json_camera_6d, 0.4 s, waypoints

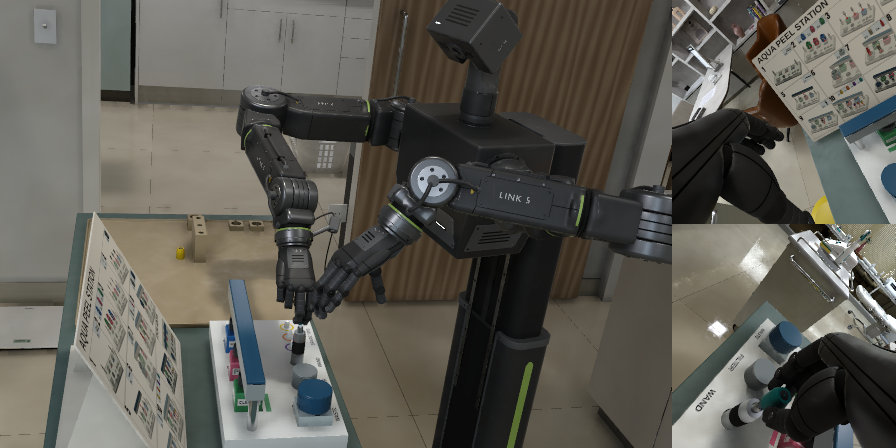R -62 155 1408, -11 91 39, 20 41 -89, 12, tips 13 25 104, 20 50 106, 5 48 104, -9 36 47, -18 35 43. L 19 107 1152, -11 91 39, 91 -7 41, 81, tips 13 10 103, 18 -89 104, 3 -90 105, -11 -90 102, -24 -88 86. Base. Camera 836, 11 -91 -39
{"right": {"position": [-0.062, 0.155, 1.408], "rotation": [0.973, 0.020, 0.229, 0.201, 0.407, -0.891], "gripper": 0.012, "thumb": [0.013, 0.025, 0.104], "index": [0.020, 0.050, 0.106], "middle": [0.005, 0.048, 0.104], "ring": [-0.009, 0.036, 0.047], "little": [-0.018, 0.035, 0.043]}, "left": {"position": [0.019, 0.107, 1.152], "rotation": [-0.407, -0.402, 0.820, 0.907, -0.072, 0.415], "gripper": 0.081, "thumb": [0.013, 0.010, 0.103], "index": [0.018, -0.089, 0.104], "middle": [0.003, -0.090, 0.105], "ring": [-0.011, -0.090, 0.102], "little": [-0.024, -0.088, 0.086]}, "base": [0.000, 0.000, 0.000]}

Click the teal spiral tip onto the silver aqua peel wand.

{"right": {"position": [-0.062, 0.155, 1.410], "rotation": [0.973, 0.020, 0.228, 0.201, 0.408, -0.891], "gripper": 0.000, "thumb": [0.015, 0.032, 0.103], "index": [0.019, 0.044, 0.104], "middle": [0.005, 0.046, 0.103], "ring": [-0.009, 0.036, 0.047], "little": [-0.018, 0.035, 0.043]}, "left": {"position": [0.019, 0.107, 1.152], "rotation": [-0.407, -0.402, 0.820, 0.907, -0.072, 0.415], "gripper": 0.081, "thumb": [0.013, 0.010, 0.103], "index": [0.018, -0.089, 0.104], "middle": [0.003, -0.090, 0.105], "ring": [-0.011, -0.090, 0.102], "little": [-0.024, -0.088, 0.086]}, "base": [0.000, 0.000, 0.000]}
